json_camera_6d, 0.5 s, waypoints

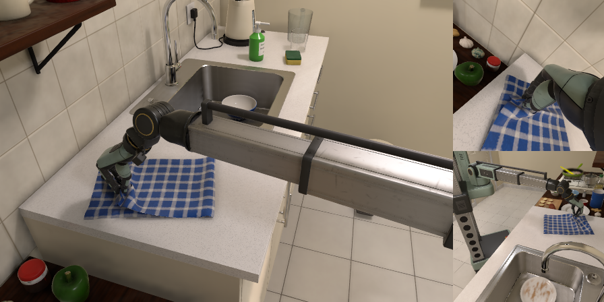R -265 91 891, -2 80 60, -98 -13 15, 0, tips 13 36 125, 22 48 125, 6 51 125, -13 48 122. Camera 1564, 0 -80 -60
{"arm": {"position": [-0.265, 0.091, 0.891], "rotation": [-0.200, 0.584, -0.787, -0.980, -0.133, 0.150], "gripper": 0.000, "thumb": [0.013, 0.036, 0.125], "index": [0.022, 0.048, 0.125], "middle": [0.006, 0.051, 0.125], "ring": [-0.013, 0.048, 0.122]}}

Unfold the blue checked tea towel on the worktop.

{"arm": {"position": [-0.235, 0.072, 0.904], "rotation": [-0.210, 0.583, -0.784, -0.977, -0.139, 0.159], "gripper": 0.000, "thumb": [0.020, 0.075, 0.106], "index": [0.018, 0.028, 0.115], "middle": [0.005, 0.041, 0.120], "ring": [-0.013, 0.047, 0.121]}}
